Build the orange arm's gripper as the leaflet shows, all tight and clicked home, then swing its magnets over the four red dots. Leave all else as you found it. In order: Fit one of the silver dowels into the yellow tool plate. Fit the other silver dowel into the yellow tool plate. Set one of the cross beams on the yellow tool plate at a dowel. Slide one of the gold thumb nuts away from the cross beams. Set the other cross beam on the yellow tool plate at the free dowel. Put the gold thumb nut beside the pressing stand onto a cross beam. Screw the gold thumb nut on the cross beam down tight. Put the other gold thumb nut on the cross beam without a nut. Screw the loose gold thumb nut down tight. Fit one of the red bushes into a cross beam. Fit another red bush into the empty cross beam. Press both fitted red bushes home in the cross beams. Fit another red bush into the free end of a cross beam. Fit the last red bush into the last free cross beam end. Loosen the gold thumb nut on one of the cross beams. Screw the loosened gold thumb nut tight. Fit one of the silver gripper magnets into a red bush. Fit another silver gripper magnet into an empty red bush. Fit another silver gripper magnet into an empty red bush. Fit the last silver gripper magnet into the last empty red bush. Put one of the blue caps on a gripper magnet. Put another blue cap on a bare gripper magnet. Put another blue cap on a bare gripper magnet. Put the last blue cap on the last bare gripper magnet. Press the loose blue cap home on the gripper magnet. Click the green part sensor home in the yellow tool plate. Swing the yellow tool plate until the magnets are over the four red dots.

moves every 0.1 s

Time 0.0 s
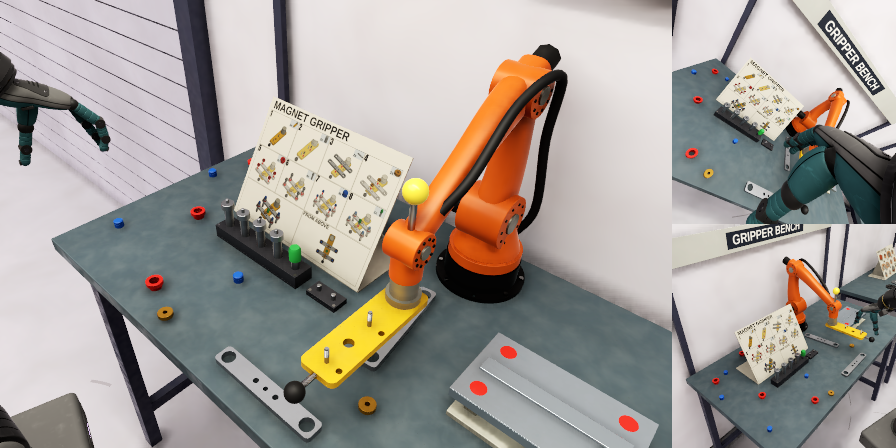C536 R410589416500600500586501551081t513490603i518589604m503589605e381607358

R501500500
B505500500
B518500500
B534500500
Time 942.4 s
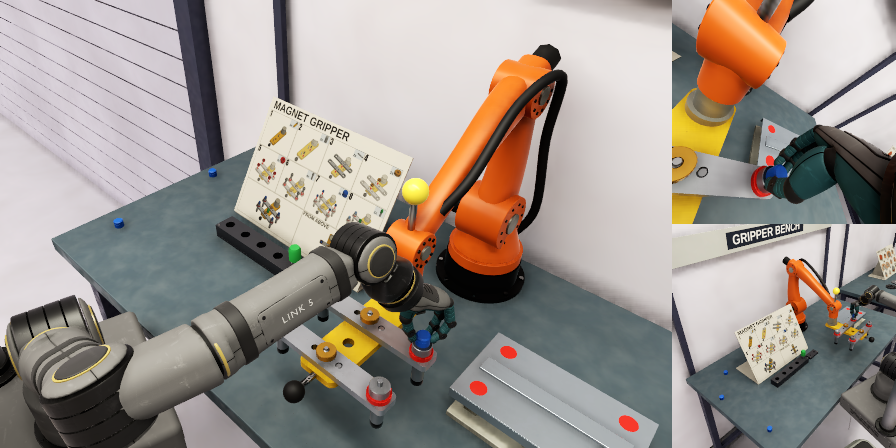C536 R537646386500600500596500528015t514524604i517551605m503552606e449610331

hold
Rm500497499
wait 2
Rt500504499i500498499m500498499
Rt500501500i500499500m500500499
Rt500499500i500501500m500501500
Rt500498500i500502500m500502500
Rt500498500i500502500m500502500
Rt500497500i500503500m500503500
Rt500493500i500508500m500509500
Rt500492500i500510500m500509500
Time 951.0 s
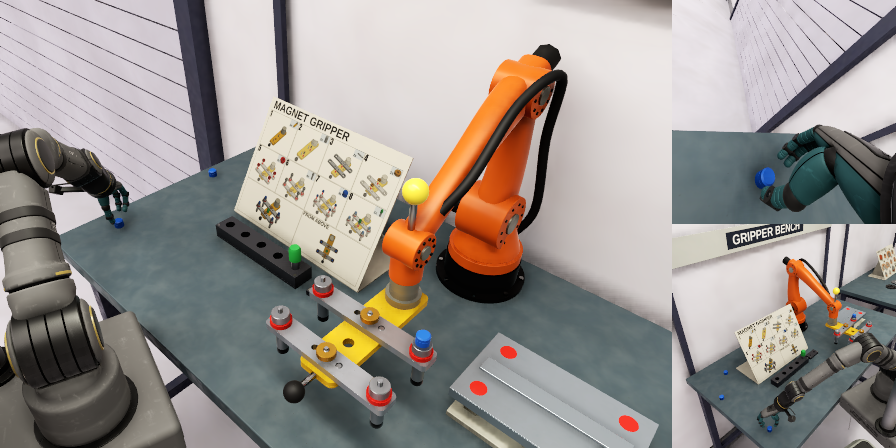C536 R374685512499600499508501600038t513514604i518565605m503564605e389597420

hold
R500501499
R500504499
R500508499
R501511500
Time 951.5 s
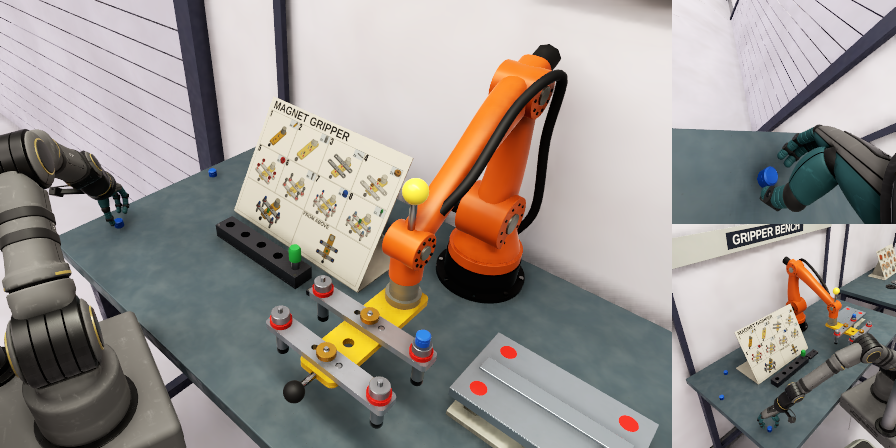C536 R373686512499600499508501600038t513514604i518565605m503564605e389598420

R501511500
R500510500
R500507500
R500505499
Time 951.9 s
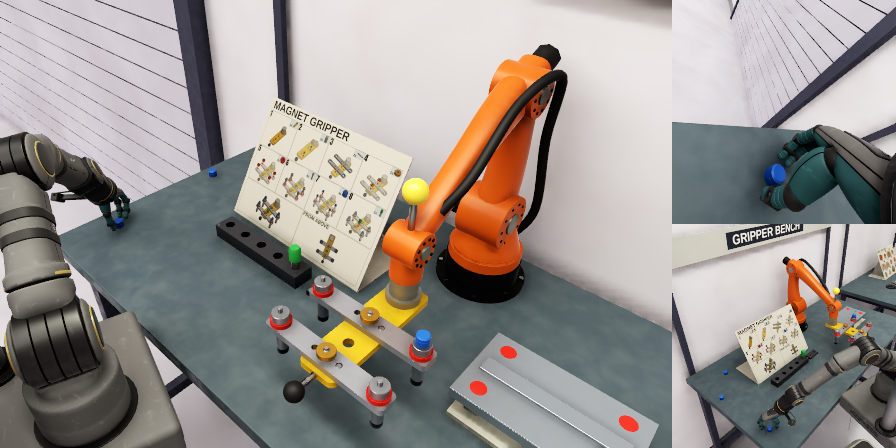C536 R373690512499600499508501600038t513514604i518565605m503564605e388599421

hold
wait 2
Rt500504500i500498500m501497500
Rt500506500i500496500m501495500
Ri500496500m500495500
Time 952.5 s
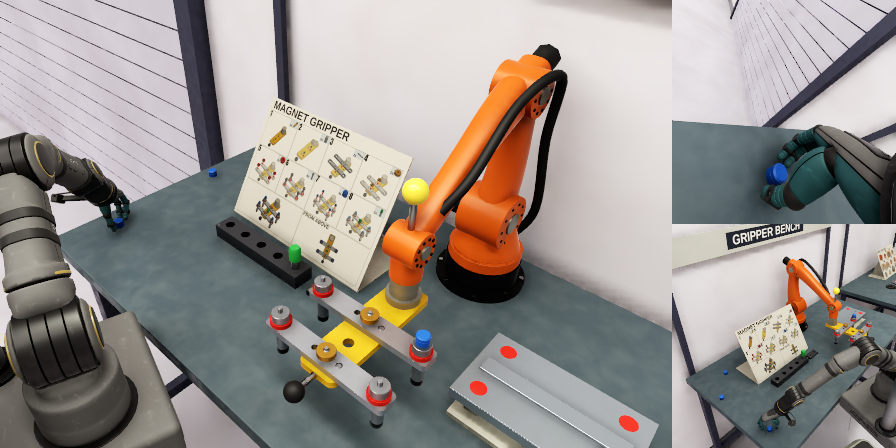C536 R373690512499600499508501600033t513517604i518563605m504562605e388600421

Rt500504500i500496500m500495500
Rt500504500i500496500m500495500
Ri500496500m500495500
Rt500503500i500496500m500495500
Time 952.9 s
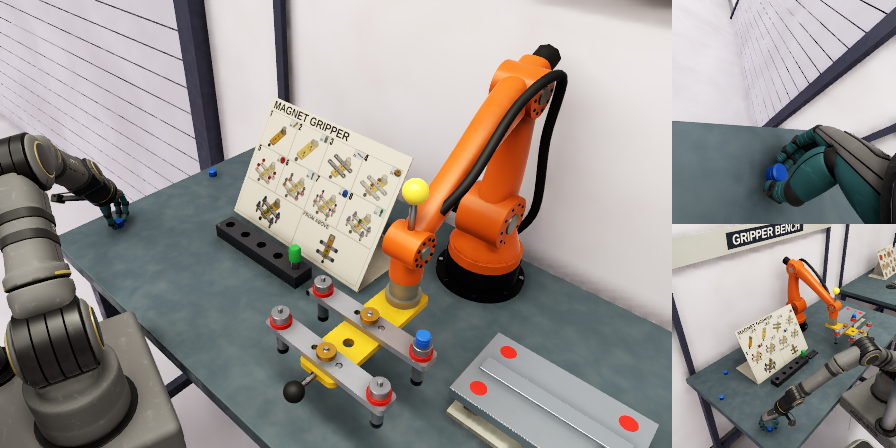C536 R373690512499600499508501600024t513521604i518559605m504557605e388600421

Rt500504500i500496500m500495500
Rt500504500i500496500m500495500
Rt500499500i500496500m500499500
Ri500496500
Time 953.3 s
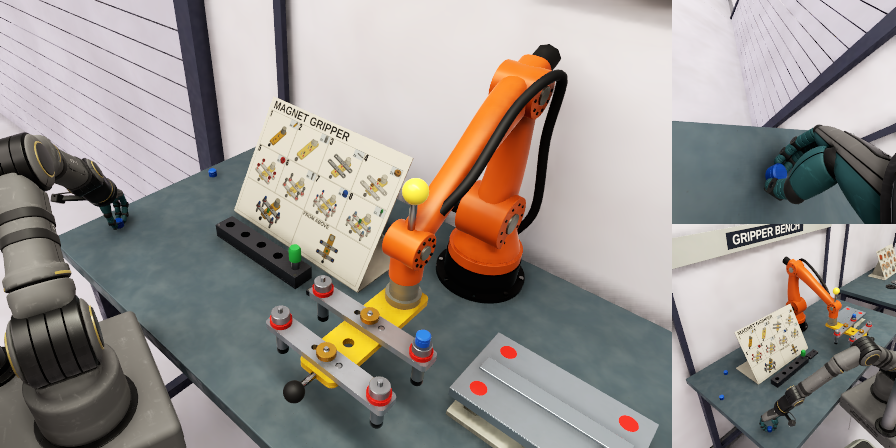C536 R373690512499600499508501600017t513523605i518554605m503553606e388600421

Rt500502500i501500500m500498499
Rt500507499i500499500m500497499
Rt501512497i500497498m500495498
Ri499495498
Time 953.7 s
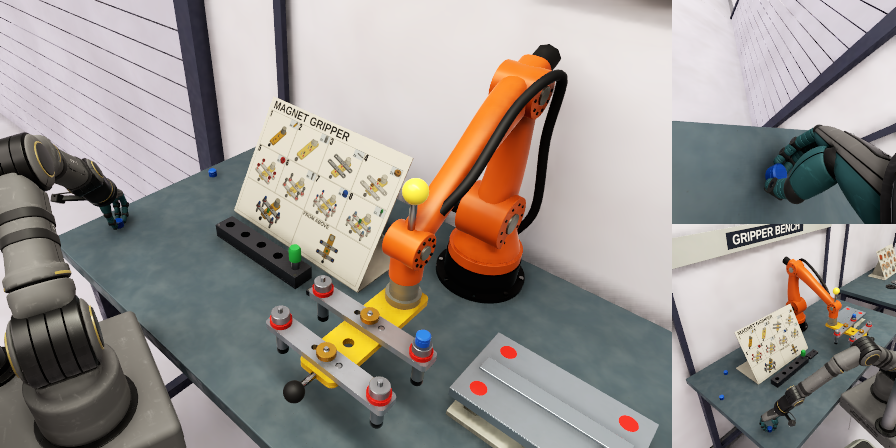C536 R373690512499600499508501600016t513524605i518553605m503552606e388600421

Ri499494498m500495498
hold
Rt500507498i500495499
Rt499506499i500497499m501496499
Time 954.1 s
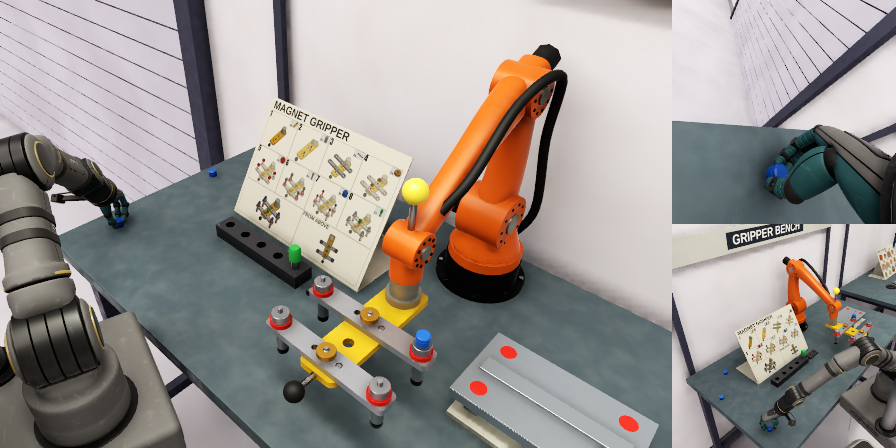C536 R373690512499600499508501600015t513525604i517552605m503552605e388600421

hold
hold
R501490499
R501480498
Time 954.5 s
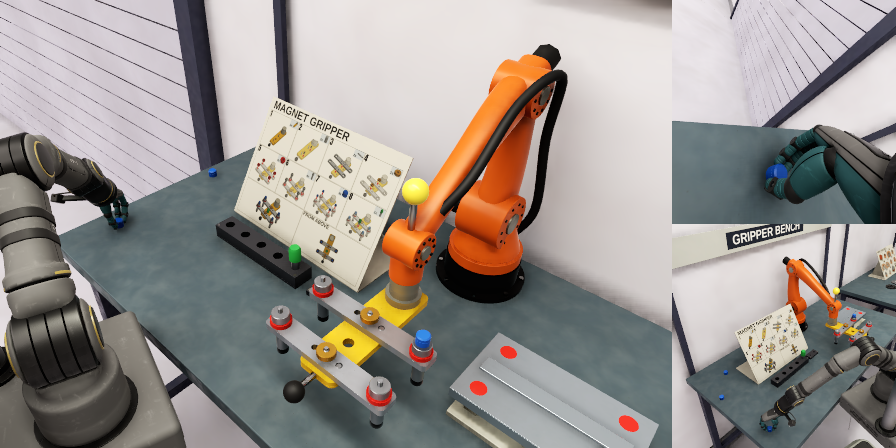C536 R373690512499600499508501600015t513524605i518552605m504552606e388599421

R504467496
R510460493
R522459486500503500500
R534463478500506500500
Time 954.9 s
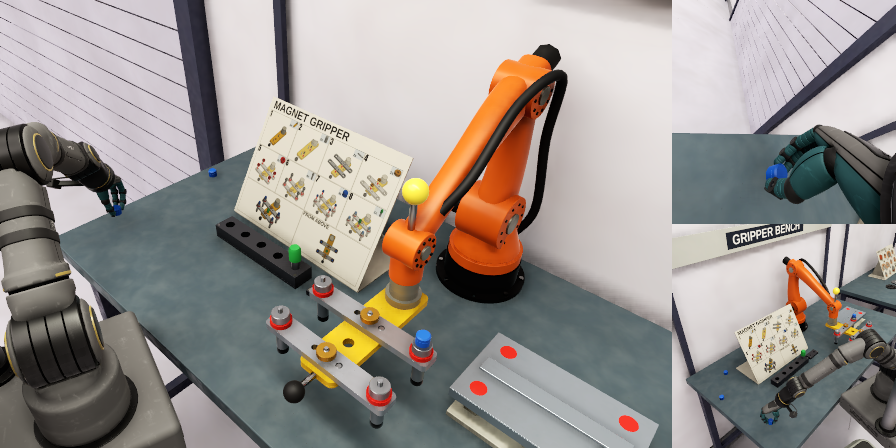C536 R375678510499600499509501600015t513524605i518552605m504552606e391593416

R544467472500508500500
R549469471499508500500t500508498m500495498
R552468471499508500500t500509497i500496499
R553468472499508500500t500510497
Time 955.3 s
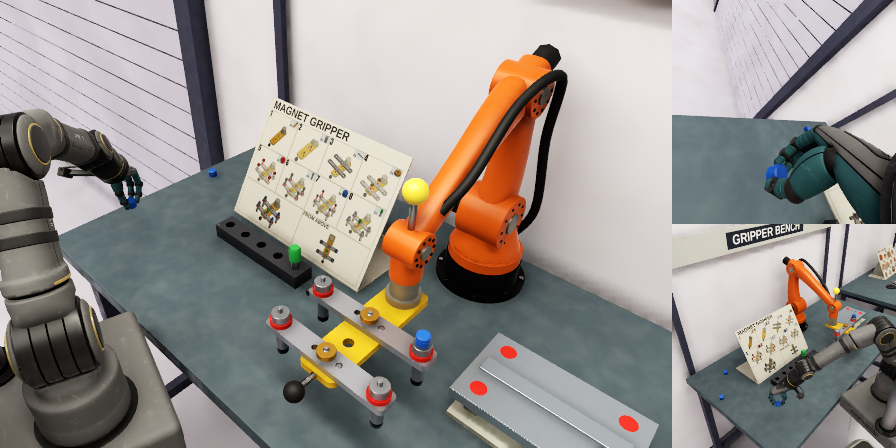C536 R390668501499600500517501598015t513524604i518552605m503552606e398583406

R552467472499509500500
R552467471499509499500
R552469469499509499500
R553472466500510499500
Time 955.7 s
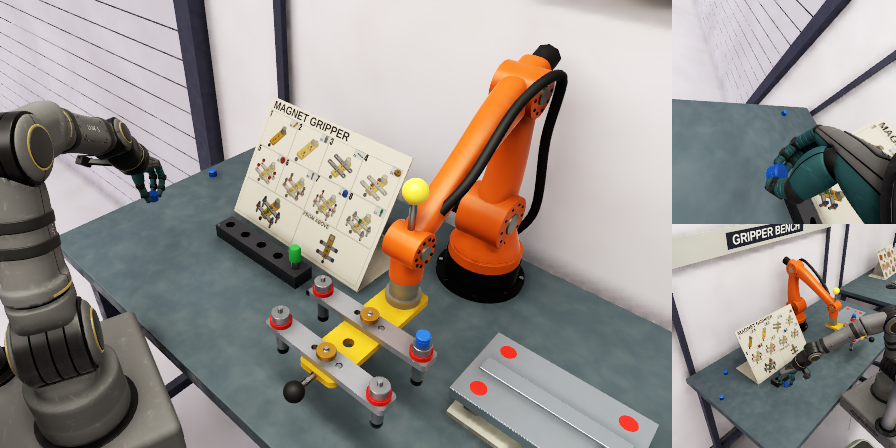C536 R407657492499600499527501596014t513525604i518552605m503552606e406577394

R552476463500511500500
R550480461500512500500
R549483458499512500500
R549484456499512500500
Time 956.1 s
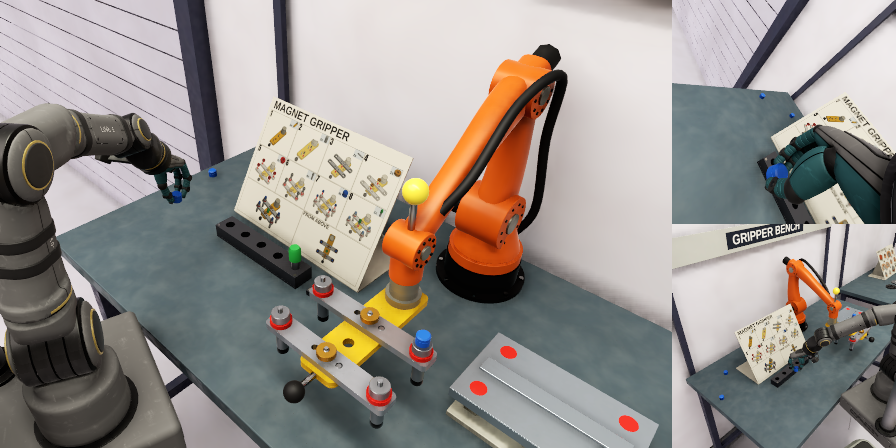C536 R424650479499600500539500592014t513525604i518552605m503552606e412575381

R549484454499512500500
R547483454499512500500e514503457
R548483456499512500500
R549482457499512499500
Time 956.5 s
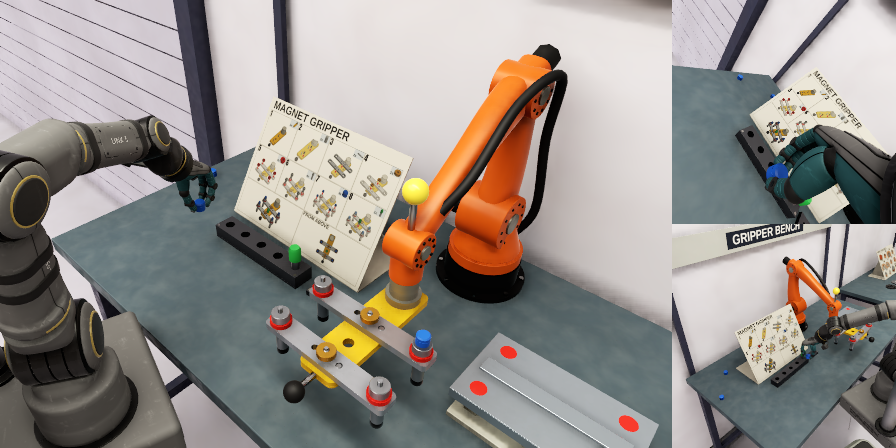C536 R440644465498600500551501586014t513525604i518552605m503552606e417575366

R551482457499512499500
R552482456499513499500
R551484456500513500500e502509470
R550487455500513500500
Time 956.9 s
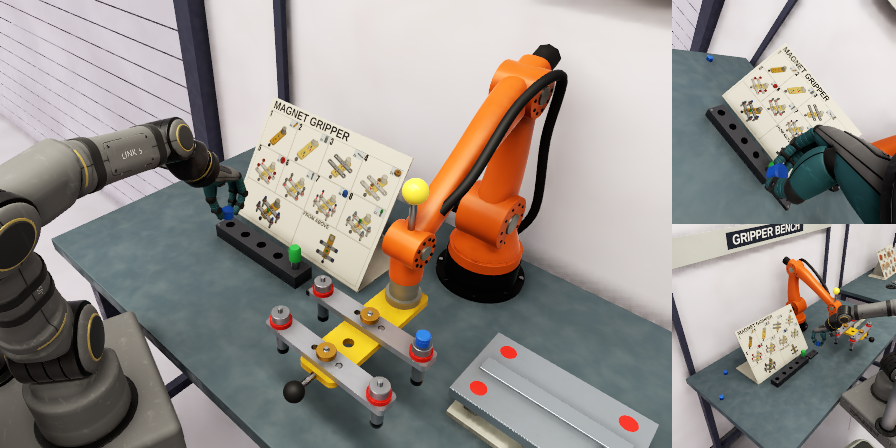C536 R457638450499600500563501578014t513525604i518552605m503552606e418578355

R546490452500512500500
R543493450499512499500
R541494447499512499500e493512474
R540496445499512499500m500494497
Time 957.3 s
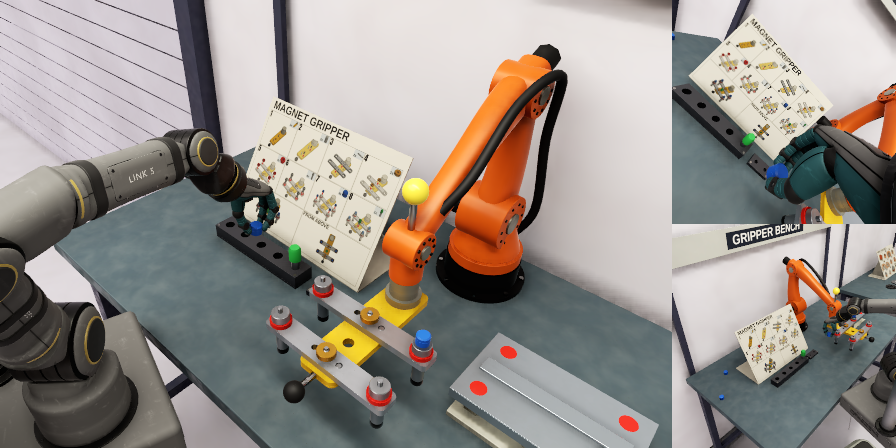C536 R471635434499600500573501568014t513525604i518552605m503552606e417581346

R539497444499512500500
R537499443499512500500
R537499444499512500500e492509484
R538499443499512500500
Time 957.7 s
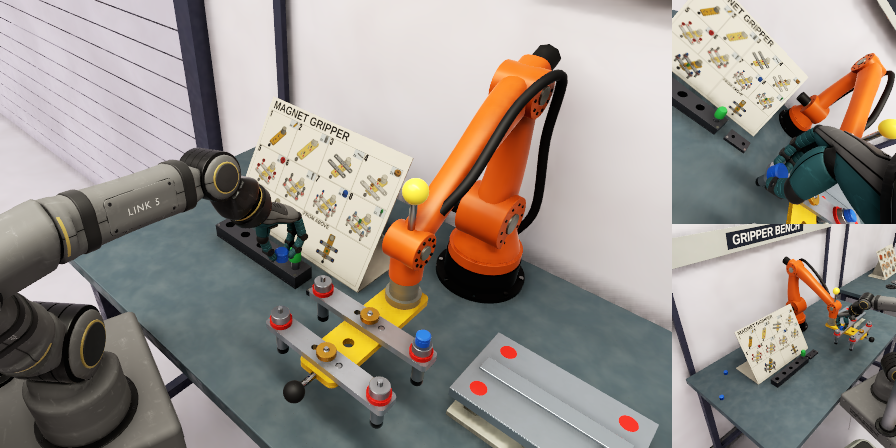C536 R484635416499600500582501557014t513525604i518552605m503551605e414585339

R540498443500512500500
R540498443500512500500
R539499444500511499500e500504494
R538500444499511499500
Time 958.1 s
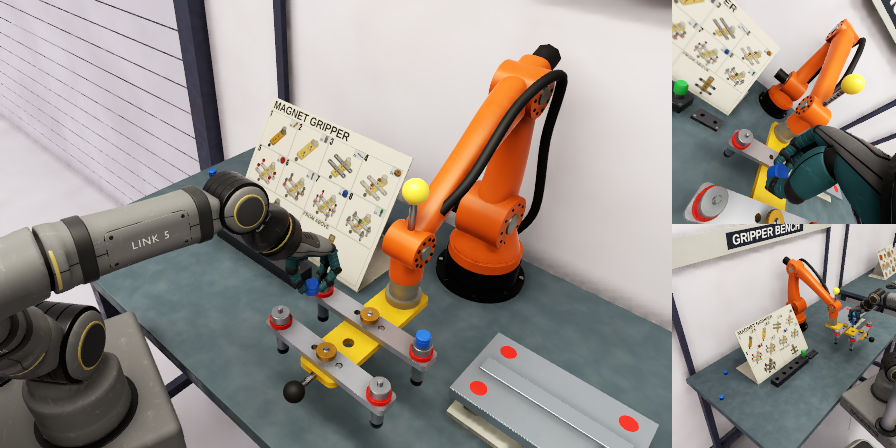C536 R497634397499600500589501546014t513525604i518552605m503551605e413587336

R538503446499510499500
R538505447499510500500e511504497
R539507448499509500500
R539508450499509500500
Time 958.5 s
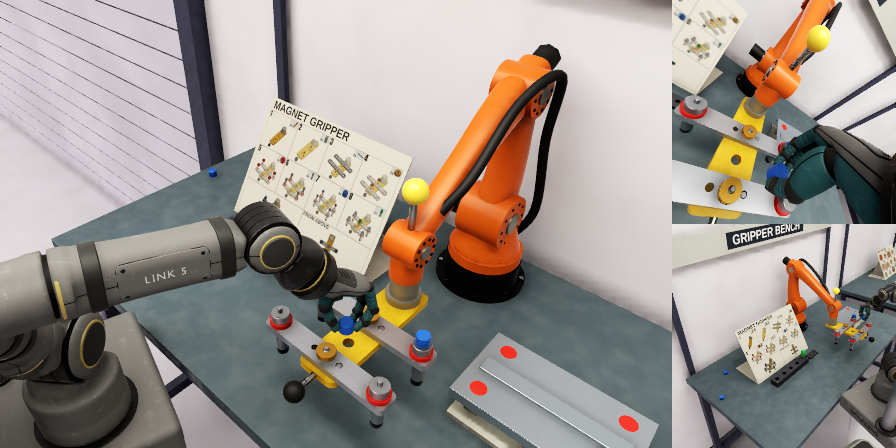C536 R510636379499600500593501535014t513525604i518552605m503551605e416588335

R533511459499507499500
R525513471499505499500
R515515484
R508514493
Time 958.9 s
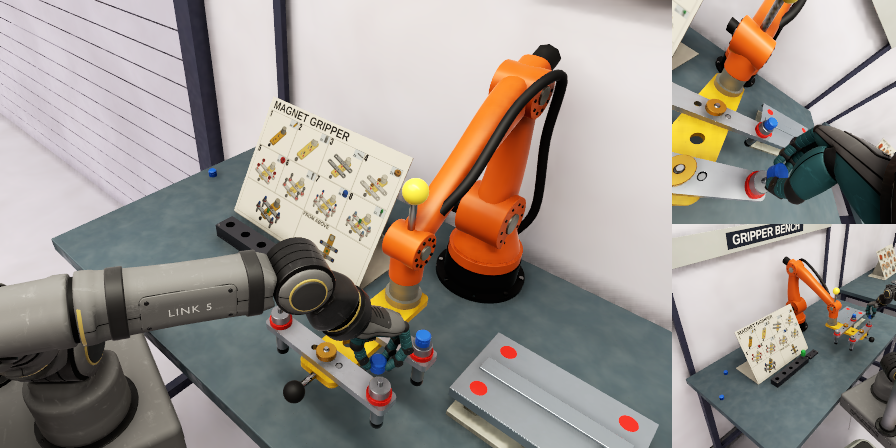C536 R519640367499600499596501529014t513525604i518552605m503551605e421590334

R503511498
hold
hold
hold
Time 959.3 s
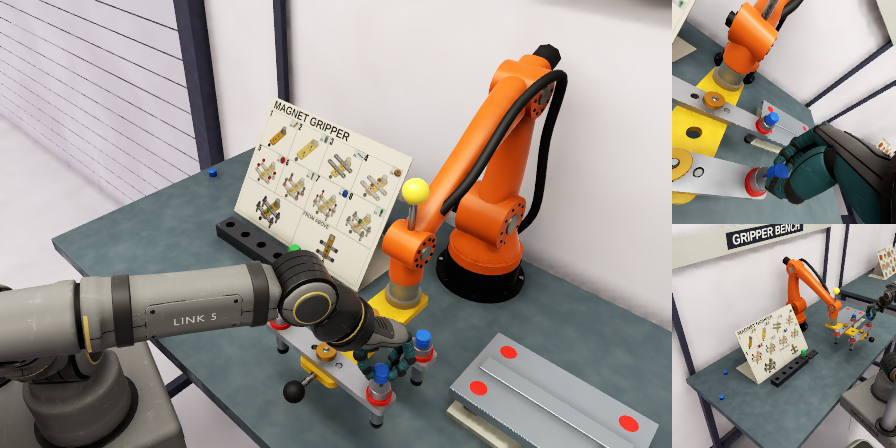C536 R520642367500600499596501529014t513525604i518552605m503551605e422590334

hold
hold
R500500501
hold
hold
R500500501
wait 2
R501501501
R502501501499501499500
R502502502499500498500
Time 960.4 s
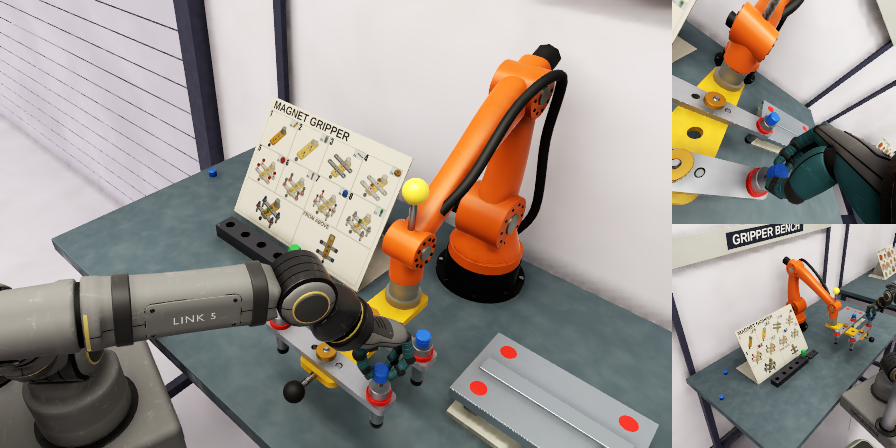C536 R520643367500600499596501529014t513525604i518552605m503551605e421590334

R502503502498500497500
hold
R502503500
R501502500
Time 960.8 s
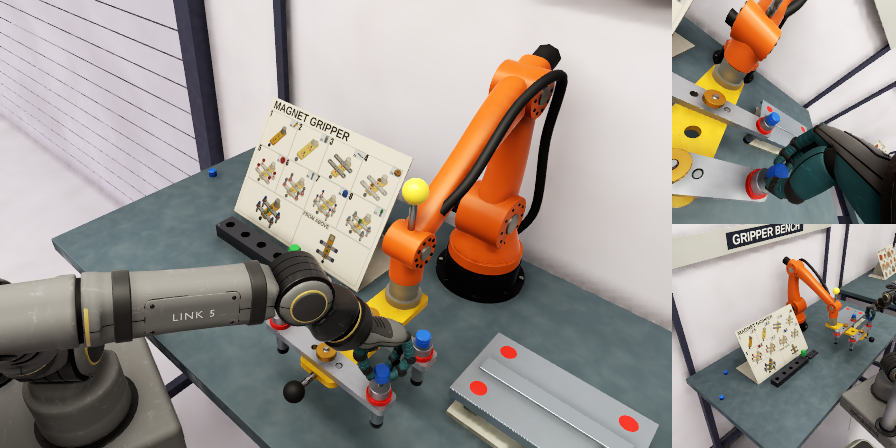C536 R520644367502600497596498529014t513525604i518552605m503551605e421589335

R501502501
Re500502497
hold
hold
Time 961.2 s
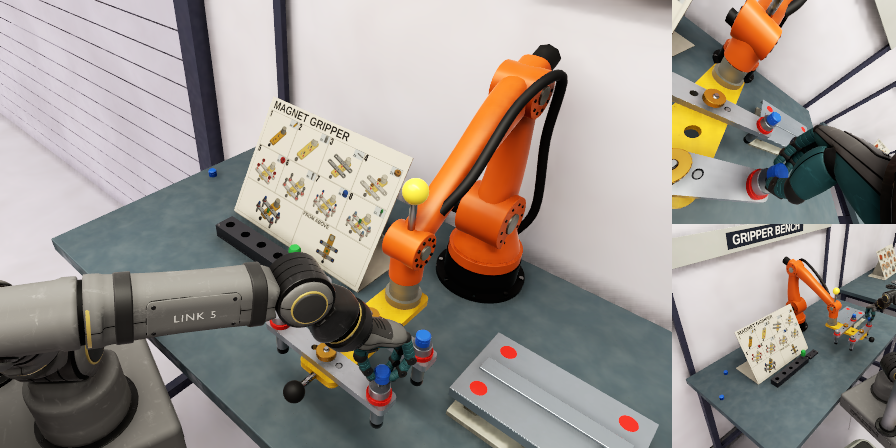C536 R520644368503600497596498529014t513525604i518552605m503551605e421590334

Rt499509498
hold
hold
hold
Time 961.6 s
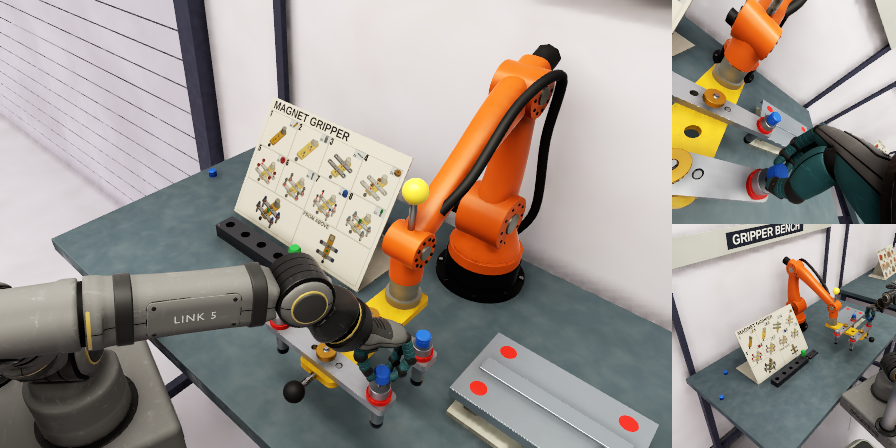C536 R520644368503600497596498529014t513525604i518552605m503551605e421590334

hold
R500500500
R500499499
hold
R500500499
hold
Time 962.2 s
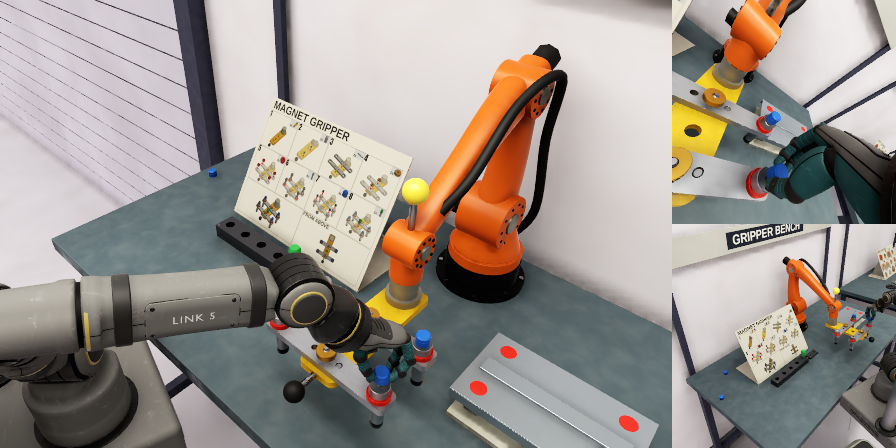C536 R520644367502600497596498529014t513525604i518552605m503551605e421590334

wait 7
R501501501
hold
R500502501
R500503500
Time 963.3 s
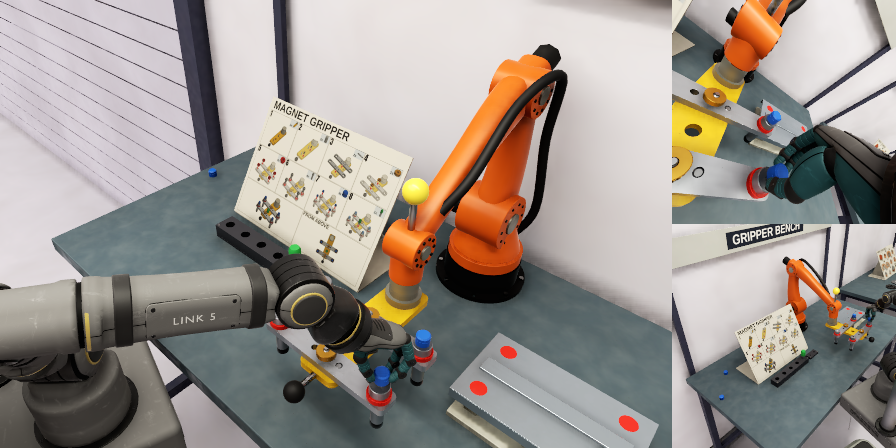C536 R520644367502600497596498529014t513525604i518552605m503551605e421590334

R499503500
R500503500
R501503500
R501503501t499510497i500498500
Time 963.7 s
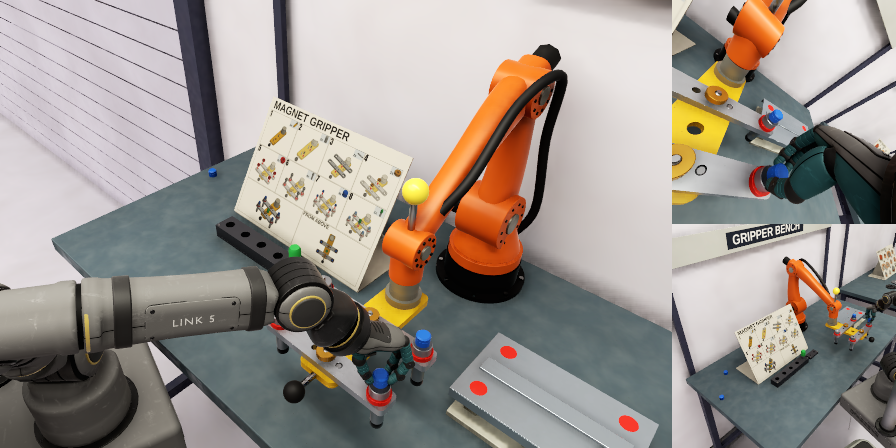C536 R520646367502600497596498529014t512525604i518551605m503551605e421590334

hold
R501502501
hold
hold
